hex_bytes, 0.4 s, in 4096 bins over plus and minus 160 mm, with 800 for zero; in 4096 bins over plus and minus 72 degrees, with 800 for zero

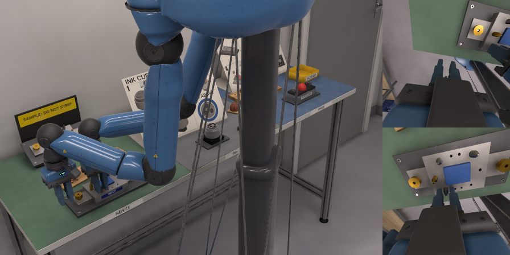R -350 908 1206, 0 100 0, 78 0 62, 18. L -430 851 1079, 0 100 0, 78 0 63, 18. Base. Camera 968, -2 50 87, 100 5 0

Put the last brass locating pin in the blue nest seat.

80B9B155F8048057929297F28D48067FF8007B9BE2800800800
